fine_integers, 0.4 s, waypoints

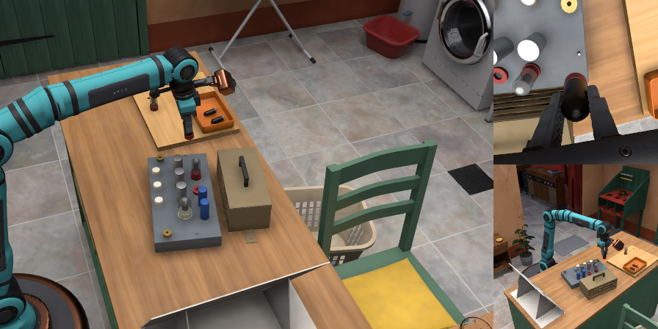R 730 -39 190, 9 -2 -100, 34 94 1, 26. Base. Camera -6 -1229 1312, 47 57 -67, 80 -60 5
73030,-3905,18990,5332,30024,-19,2607,0,0,0

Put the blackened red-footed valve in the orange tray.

78485,12066,15710,3191,29182,-84,1477,8,9,4
